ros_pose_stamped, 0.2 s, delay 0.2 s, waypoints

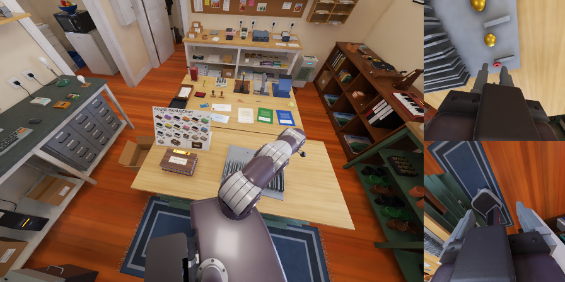R 256 -418 307, 1 -1 -100, -56 -83 0, 94. L 505 468 56, -1 0 -100, 77 64 -1, 29. Base. Head 80 53. Camera -44 73 921, 10 59 -80, 99 -17 0
right_pose: {position: {x: 0.2558, y: -0.4180, z: 0.3065}, orientation: {x: 0.956, y: -0.292, z: 0.005, w: 0.003}}
right_gripper: {position: 0.0940}
left_pose: {position: {x: 0.5053, y: 0.4683, z: 0.0559}, orientation: {x: -0.425, y: -0.905, z: 0.003, w: 0.003}}
left_gripper: {position: 0.0287}
base: {forward: 0.0000, left: 0.0000, turn_left: 0.000}
head: {pan: 1.397, tilt: 0.932}

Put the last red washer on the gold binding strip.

right_pose: {position: {x: 0.2555, y: -0.4178, z: 0.3065}, orientation: {x: 0.957, y: -0.290, z: 0.005, w: 0.002}}
left_pose: {position: {x: 0.5063, y: 0.4690, z: 0.0526}, orientation: {x: -0.425, y: -0.905, z: 0.001, w: 0.000}}
base: {forward: 0.0000, left: 0.0001, turn_left: -0.001}
